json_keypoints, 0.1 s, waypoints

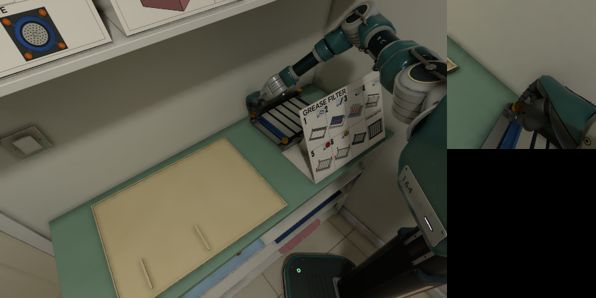R 363 -621 910, 0 0 -100, 70 -72 0, 9, tips 15 29 123, 15 62 125, 7 45 63, -10 43 56, -22 42 51. Base. Camera 416 225 1649, 8 -65 -76, -100 -4 -7
{"arm": {"points": [363.7, -621.1, 1030.3, 353.2, -610.3, 910.4, 373.8, -631.5, 910.3], "thumb": [15.4, 28.8, 123.4], "index": [15.5, 62.0, 124.5], "middle": [6.5, 44.6, 62.8], "ring": [-10.4, 43.2, 56.1], "little": [-21.7, 42.0, 51.3]}, "base": [0.0, 0.0, 0.000]}

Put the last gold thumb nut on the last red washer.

{"arm": {"points": [363.0, -621.6, 1029.8, 350.4, -608.4, 909.9, 375.2, -634.0, 909.8], "thumb": [12.4, 24.8, 123.4], "index": [19.5, 66.0, 124.5], "middle": [6.5, 44.6, 65.8], "ring": [-10.4, 42.2, 59.1], "little": [-21.7, 41.0, 53.2]}, "base": [-0.3, -0.3, 0.001]}
